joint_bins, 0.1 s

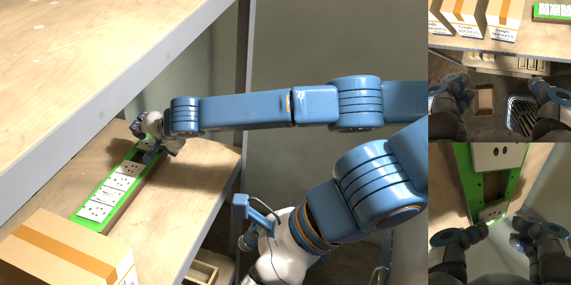R joints -37 92 -65 37 7 44 35, 747 -24 69, 62 -41 -67, 76 10 64, 30, tips 0 -27 108, 15 25 109, -16 25 109. L joints -106 12 -135 132 13 14 57, 398 359 209, 57 10 -82, 17 -98 0, 84, tips 0 54 116, 15 -53 117, -15 -52 117. Torso joints 339. Camera 317 678 674, 29 -74 -61, -93 -36 0

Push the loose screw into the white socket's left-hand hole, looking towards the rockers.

129 128 128 127 128 128 128 67 128 128 128 128 128 128 128 128 128 128 128 128 128 128 128 128 188 128 128 128 128 128 128 128 128 128 128
